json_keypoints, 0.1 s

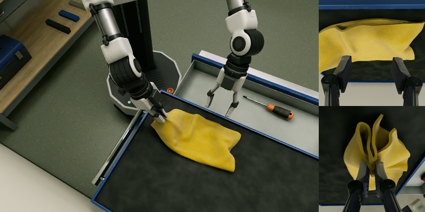R 737 -46 1046, 29 33 -90, -75 67 0, 7. L 773 135 1066, 34 -37 -86, 74 67 1, 58. Camera 1087 -117 1766, -47 9 -88, 28 96 -5
{"right": {"points": [701.7, -85.1, 1153.9, 747.2, -55.2, 1046.2, 726.9, -37.0, 1046.1]}, "left": {"points": [731.9, 179.4, 1169.2, 801.9, 161.2, 1065.9, 744.3, 109.1, 1065.2]}}

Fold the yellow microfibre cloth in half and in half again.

{"right": {"points": [704.2, -87.6, 1154.0, 748.5, -56.5, 1046.2, 730.6, -40.5, 1046.1]}, "left": {"points": [731.8, 179.6, 1169.1, 801.8, 161.2, 1065.8, 744.3, 109.2, 1065.2]}}
